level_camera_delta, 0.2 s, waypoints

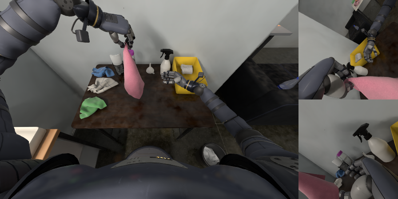R 94 455 450, -99 5 -9, -9 0 100, 44, tips 15 17 124, 21 76 126, 4 77 125, -12 77 122, -27 78 110. L -99 242 433, 7 93 37, -97 16 -21, 0, tips 17 -42 123, 21 -57 125, 4 -55 124, -13 -52 122, -28 -54 109. Base. Head 0 57. Camera 1301, 0 84 54, 100 0 0

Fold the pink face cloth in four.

R500500500500500500499t500500500i500501500m500501500r500500500l500500500 L500499498500517500500t499491497i499508497m500501499r500500500l500500500
